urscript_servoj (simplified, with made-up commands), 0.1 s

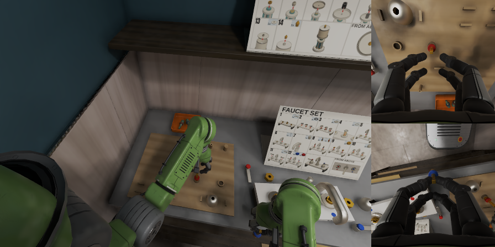R joints -9 -62 79 94 58 -145 -24, 315 -160 949, 1 0 -100, -1 100 0, 2, tips 18 -7 147, 18 11 147, -18 4 145, -18 -6 145. L joints -14 -18 64 62 127 139 60, 466 103 909, 0 0 -100, -16 99 0, 25, tips 18 20 147, 18 -21 146, -18 -20 146, -18 20 146. Torso joints 762. Base. Head 20 49. Camera 104 26 1606, 62 22 -75, 34 -94 0
right: servoj([-0.1606, -1.0763, 1.3849, 1.6482, 1.0058, -2.5287, -0.4173])
right: rq_move(251)
right: set_thumb([0.018, -0.007, 0.147])
right: set_index([0.018, 0.011, 0.147])
right: set_middle([-0.018, 0.004, 0.145])
right: set_ring([-0.018, -0.006, 0.145])
left: servoj([-0.2432, -0.3074, 1.1199, 1.0795, 2.2107, 2.4238, 1.0466])
left: rq_move(205)
left: set_thumb([0.018, 0.020, 0.147])
left: set_index([0.018, -0.021, 0.146])
left: set_middle([-0.018, -0.020, 0.146])
left: set_ring([-0.018, 0.020, 0.146])
set_torso([0.762])
set_base([0.000, 0.000, 0.0000])
set_head([0.3423, 0.8515])

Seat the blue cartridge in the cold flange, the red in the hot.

right: servoj([-0.1670, -1.1130, 1.3669, 1.6995, 1.0200, -2.5480, -0.3918])
right: rq_move(255)
right: set_thumb([0.018, 0.012, 0.137])
right: set_index([0.018, -0.017, 0.133])
right: set_middle([-0.018, -0.018, 0.132])
right: set_ring([-0.018, 0.015, 0.133])
left: servoj([-0.2428, -0.3127, 1.1374, 1.0641, 2.2146, 2.4177, 1.0502])
left: set_thumb([0.018, 0.020, 0.146])
set_torso([0.761])
set_base([0.000, 0.000, -0.0004])
